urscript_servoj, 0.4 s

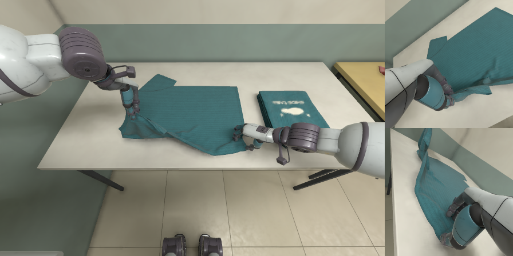R joints 95 77 -111 127 -143 19 -148, 510 -239 826, 12 12 -99, 68 71 17, 46, tips 21 25 153, 30 91 154, 6 91 154. L joints 116 65 -100 131 71 -77 68, 537 225 1009, -34 0 -94, -94 1 34, 0, tips 21 -47 154, 29 -65 155, 6 -61 155. Torso joints 486. Base. Head 0 56. Camera 183 0 1437, 56 0 -83, 0 -100 0
servoj([1.6540, 1.3509, -1.9308, 2.2207, -2.5030, 0.3365, -2.5868]) # right
rq_move(157) # right
set_thumb([0.021, 0.025, 0.153]) # right
set_index([0.030, 0.091, 0.154]) # right
set_middle([0.006, 0.091, 0.154]) # right
servoj([2.0296, 1.1416, -1.7395, 2.2845, 1.2471, -1.3494, 1.1821]) # left
rq_move(255) # left
set_thumb([0.021, -0.047, 0.154]) # left
set_index([0.029, -0.065, 0.155]) # left
set_middle([0.006, -0.061, 0.155]) # left
set_torso([0.486])
set_base([0.000, 0.000, 0.0000])
set_head([0.0016, 0.9807])

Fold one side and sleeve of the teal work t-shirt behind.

servoj([1.6063, 1.3822, -1.9088, 2.2490, -2.5710, 0.3306, -2.5397]) # right
rq_move(148) # right
set_thumb([0.022, 0.020, 0.153]) # right
set_index([0.030, 0.092, 0.154]) # right
servoj([2.0303, 1.1405, -1.7391, 2.2838, 1.2475, -1.3507, 1.1822]) # left
set_thumb([0.024, -0.078, 0.142]) # left
set_index([0.029, -0.044, 0.147]) # left
set_middle([0.007, -0.052, 0.151]) # left
set_head([0.0037, 0.9792])
